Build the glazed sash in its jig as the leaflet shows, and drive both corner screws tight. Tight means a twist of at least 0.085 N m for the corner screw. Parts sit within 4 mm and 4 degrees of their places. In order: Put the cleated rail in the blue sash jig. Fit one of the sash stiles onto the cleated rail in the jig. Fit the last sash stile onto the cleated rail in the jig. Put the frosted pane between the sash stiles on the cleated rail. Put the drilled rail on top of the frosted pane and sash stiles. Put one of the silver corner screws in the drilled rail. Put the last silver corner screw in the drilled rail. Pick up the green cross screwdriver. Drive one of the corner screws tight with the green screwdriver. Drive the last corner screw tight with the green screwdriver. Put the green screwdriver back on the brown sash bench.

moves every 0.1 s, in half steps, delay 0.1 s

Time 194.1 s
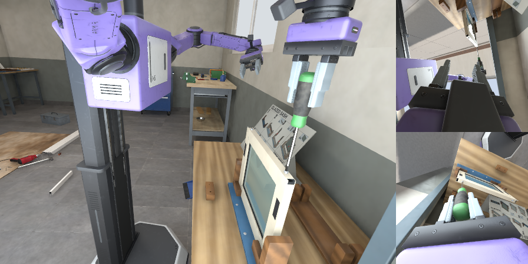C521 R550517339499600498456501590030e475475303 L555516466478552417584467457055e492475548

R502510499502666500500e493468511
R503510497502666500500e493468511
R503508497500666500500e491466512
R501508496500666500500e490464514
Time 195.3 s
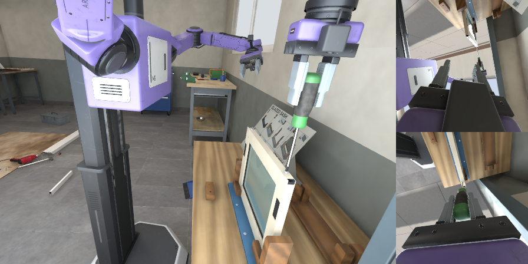C521 R551517338500600502600500494030e472461308 L555516466478552417584467457055e492475548

R502486500498386500500e509526488
R500492502500358500500e511538482
R500496502500344500500e511540482
R500498500500340500500
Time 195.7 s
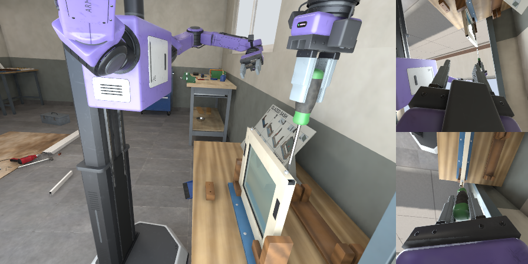C521 R551516338499600501591501541030e473464307 L555516466478552417584467457055e492475548

R502500499500338500500e510540484
R500500500500336500500
R498500500500336500500
R498498501500336500500e507538487
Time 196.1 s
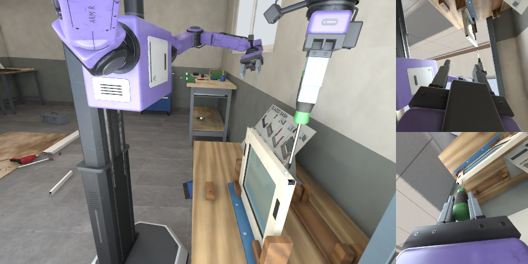C521 R551515338499600500532501595030e474470305 L555516465478552417584467457055e492475548

R498500501500336500500
R498500500500336500500
R500500498500336500500e508536492
R500500500500336500500
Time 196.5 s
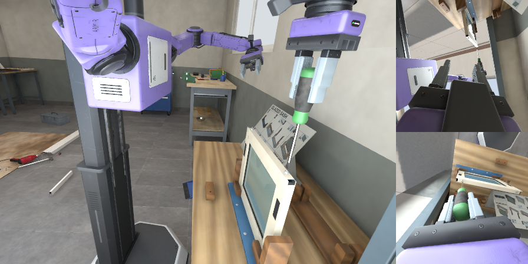C521 R550515338499600499451500587030e475475303 L555516466478552417584467457055e492475548

R500500500498336500500
R498500500498336500500e508534494
R498500500498336500500
R498500500500338500500
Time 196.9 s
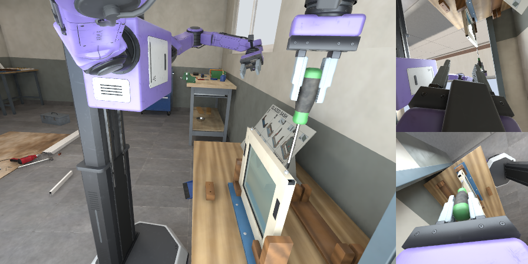C521 R550515338500600498402501522030e476480302 L555516466478552417584467457055e492475548

R498500500500338500500e509536496
R500500500500336500500
R500500500500336500500
R500500500500336500500
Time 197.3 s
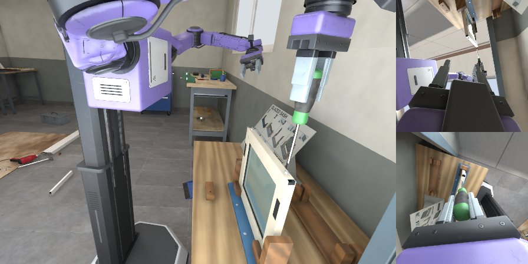C521 R550515337501600499418501443030e478485301 L555516465478552417584467457055e492475548

R500500500500344500500e512532501
R500500500500382500500
R500500500500428500500
hold
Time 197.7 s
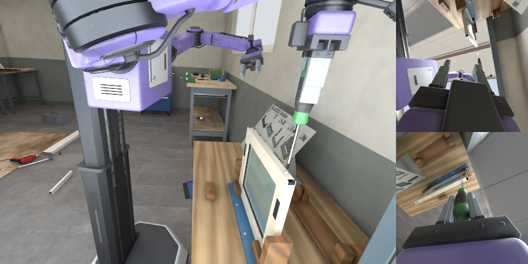C521 R550515337502600500483500401030e479489302 L555516466478552417584467457055e492475548

hold
hold
hold
R498504501500484500500
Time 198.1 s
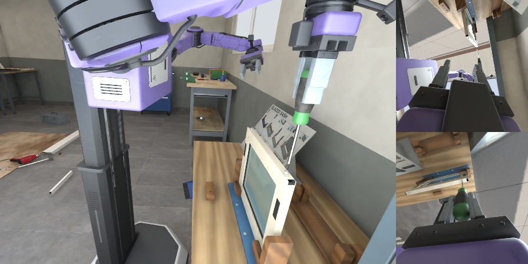C521 R550516337502600500498500400030e480490302 L555516466478552417584467457055e492475548

R498510501500472500500
R498516501500470500500
R500520500500488500500
R500514500500536500500
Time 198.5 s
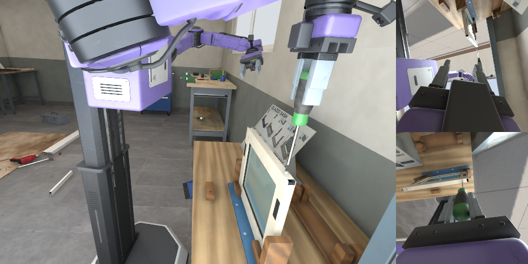C521 R550517337501600500507500400030e480491301 L555516466478552417584467457055e492475548

R500512498500588500500e496490499
R500512498500630502500e490480498
R500510498502652500500e490478498
R500510498502660500500e488476497
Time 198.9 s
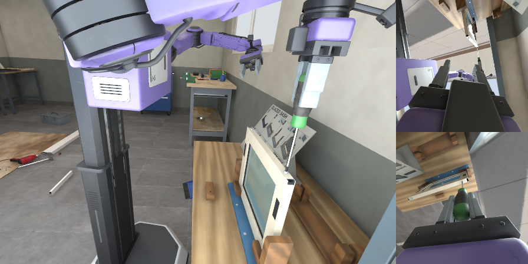C521 R550517337502600500479501402030e479490301 L554516466478552417584467457055e492475548

R500510498502664500500e492474500
R500510498501664502500e490474500
R502510499501664502500e493472502
R503508497501664502500e491472502
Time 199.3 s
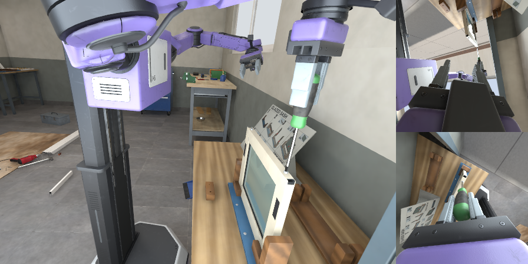C521 R549518337502600499415501448030e477486301 L554516466478552417584467457055e492475548

R503508497501666502500e495468505
R500508498500666500500e493470504
R500508498500666500500e495470505
R500508498500666500500e496468507
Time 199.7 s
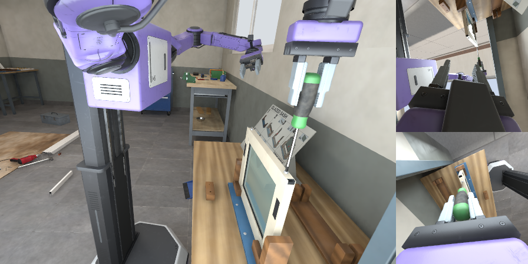C521 R550518338500600499404501528030e476481302 L555516466478552417584467457055e492475548

R502508499500664502500e496470507
R502508499500664502500e496468509
R502508499500666500500e496470509
R502510499500666500500e494468509
